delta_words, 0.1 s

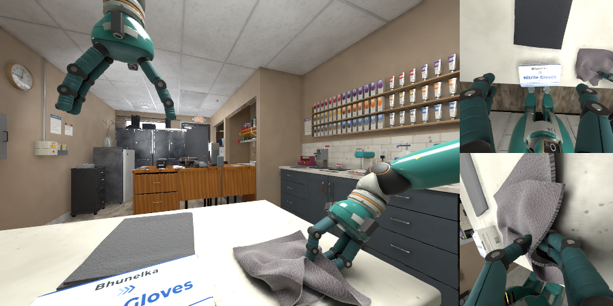R 185 226 330, -67 74 -3, 74 67 4, 1, tips 0 -11 147, 12 5 147, -12 9 147. L -183 -79 266, 0 100 0, 94 0 33, 126, tips 0 75 145, 12 -74 147, -12 -74 147. Head -20 0. Camera 1104, 0 0 100, 100 0 0

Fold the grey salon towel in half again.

R up 3 tipright 1 close 1t500517492i500488494m500488494 L right 0
